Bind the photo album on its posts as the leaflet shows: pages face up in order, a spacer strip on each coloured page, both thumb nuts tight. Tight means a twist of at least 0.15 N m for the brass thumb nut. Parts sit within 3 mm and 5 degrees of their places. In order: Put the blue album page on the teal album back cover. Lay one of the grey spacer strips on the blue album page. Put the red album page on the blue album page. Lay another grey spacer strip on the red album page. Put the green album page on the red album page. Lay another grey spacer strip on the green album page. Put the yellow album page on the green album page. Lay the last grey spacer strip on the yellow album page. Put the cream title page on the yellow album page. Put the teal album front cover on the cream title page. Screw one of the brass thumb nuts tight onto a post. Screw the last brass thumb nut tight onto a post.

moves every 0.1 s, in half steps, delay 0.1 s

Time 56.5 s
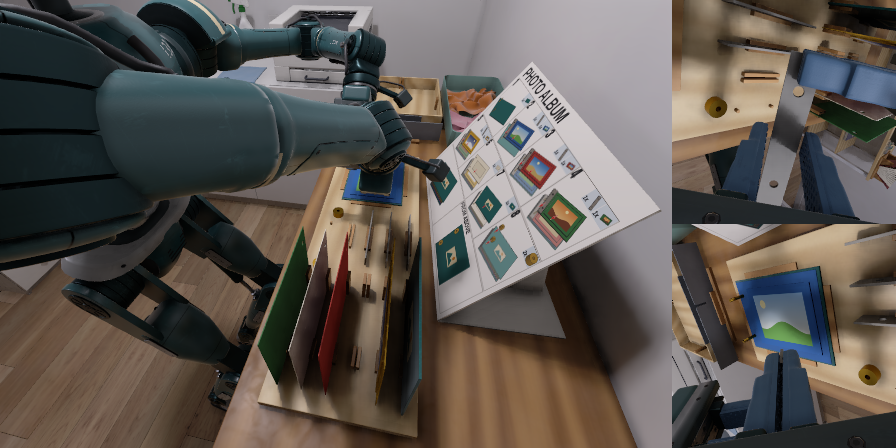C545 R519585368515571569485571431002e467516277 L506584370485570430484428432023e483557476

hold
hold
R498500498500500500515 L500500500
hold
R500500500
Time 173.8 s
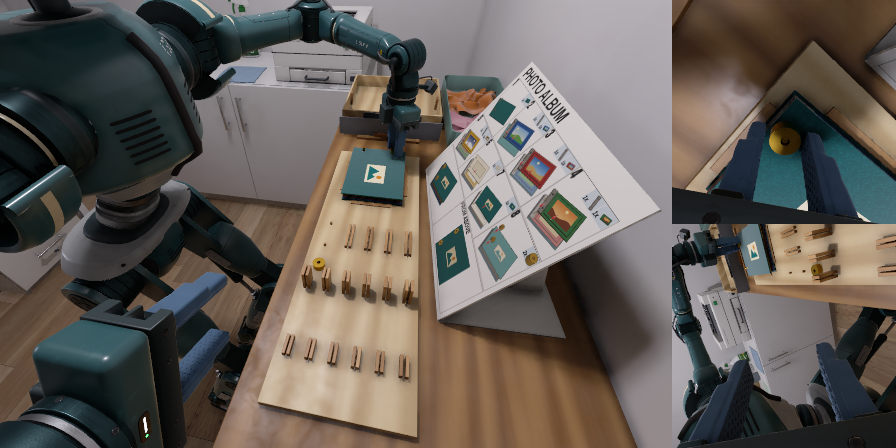C545 R470565287518547586490588454050e386548235 L537607420501600499537499407030e485545475

L500500500500378500500
L502498500500378500500e500496502
L502500500500376500500
L500500500500376500500
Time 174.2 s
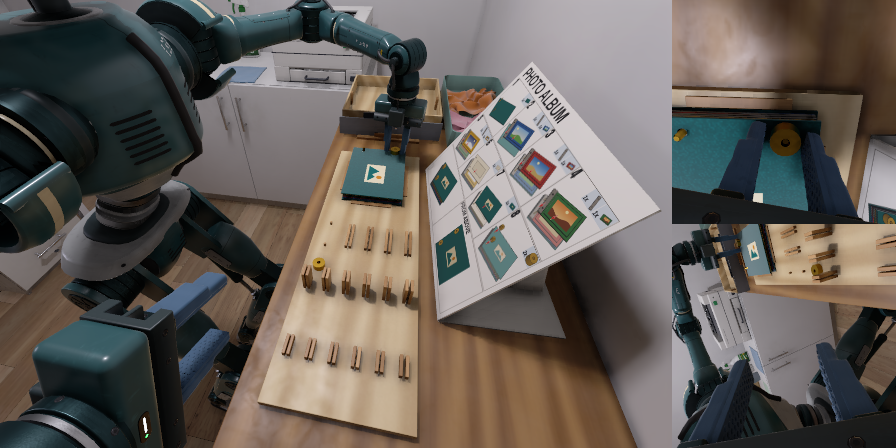C545 R470565287518547586490588454050e386549235 L537607420501600500596499470030e485545474

L500500502500378500500
Re500500498 L500498500498378500500e498494502
L502498500500376500500
L500500500500378500500
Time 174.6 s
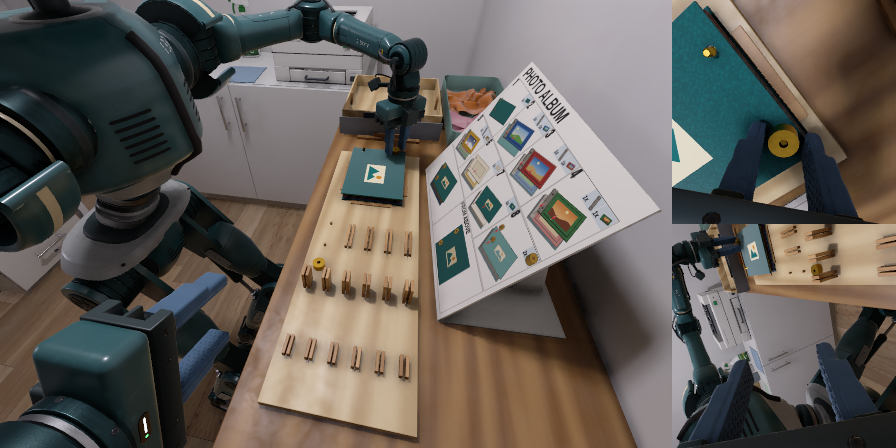C545 R470566287518547586490588454050e386549235 L536607420501600500583499556030e485545474

L500500500500378500500
L498500500500378500500
L498500500500376500500e500498502
Re502506502 L500502500500376500500
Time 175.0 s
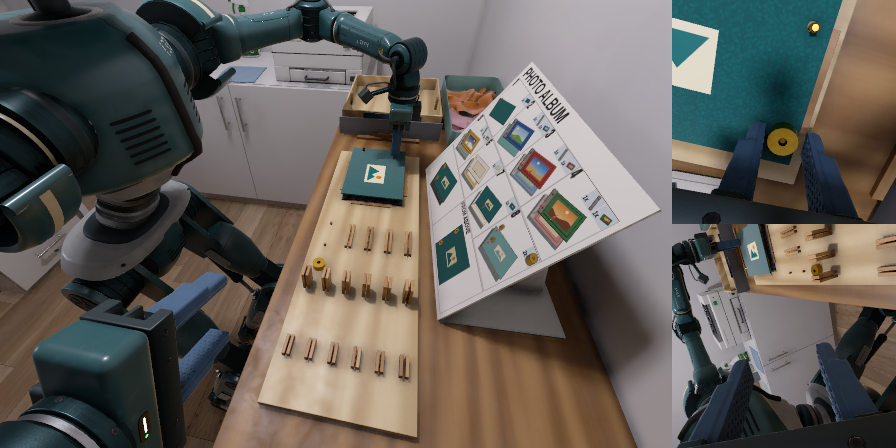C545 R470565287518547586490588454050e386549235 L536606420500600501508499600030e485545474

L500500500500378500500
L500500500500378500500e502498498
L500500500500378500500
L500502500500378500500
